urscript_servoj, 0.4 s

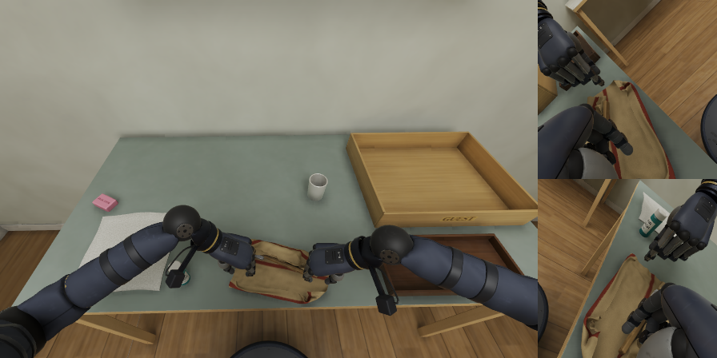R joints 24 57 -58 127 65 -53 -28, 320 -127 69, 0 0 -100, 13 99 0, 17, tips 15 25 124, 15 69 126, 6 44 74, -10 40 66, -21 39 60. L joints 22 38 -48 117 -112 73 135, 341 75 67, 0 0 -100, 14 99 0, 16, tips 15 -25 125, 15 -69 126, 6 -44 74, -10 -40 66, -22 -40 59. Torso joints 805. Base. Head 0 49. Camera 127 0 674, 66 0 -75, 0 -100 0
servoj([0.4224, 1.0009, -1.0155, 2.2098, 1.1427, -0.9281, -0.4856]) # right
rq_move(211) # right
set_thumb([0.015, 0.025, 0.124]) # right
set_index([0.015, 0.069, 0.126]) # right
set_middle([0.006, 0.044, 0.074]) # right
set_ring([-0.010, 0.040, 0.066]) # right
set_little([-0.021, 0.039, 0.060]) # right
servoj([0.3772, 0.6719, -0.8321, 2.0504, -1.9524, 1.2791, 2.3498]) # left
rq_move(211) # left
set_thumb([0.015, -0.025, 0.125]) # left
set_index([0.015, -0.069, 0.126]) # left
set_middle([0.006, -0.044, 0.074]) # left
set_ring([-0.010, -0.040, 0.066]) # left
set_little([-0.022, -0.040, 0.059]) # left
set_torso([0.805])
set_base([0.000, 0.000, 0.0000])
set_head([-0.0006, 0.8500])

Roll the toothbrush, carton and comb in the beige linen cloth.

servoj([0.4189, 1.0264, -1.0334, 2.2406, 1.1137, -0.9050, -0.4441]) # right
rq_move(208) # right
set_thumb([0.015, 0.024, 0.124]) # right
set_index([0.015, 0.068, 0.126]) # right
set_middle([0.006, 0.044, 0.073]) # right
set_ring([-0.010, 0.040, 0.065]) # right
servoj([0.3628, 0.6994, -0.8237, 2.0745, -1.9395, 1.2761, 2.3373]) # left
set_thumb([0.015, -0.024, 0.125]) # left
set_index([0.015, -0.068, 0.126]) # left
set_little([-0.021, -0.040, 0.059]) # left
set_base([0.000, 0.000, -0.0002])
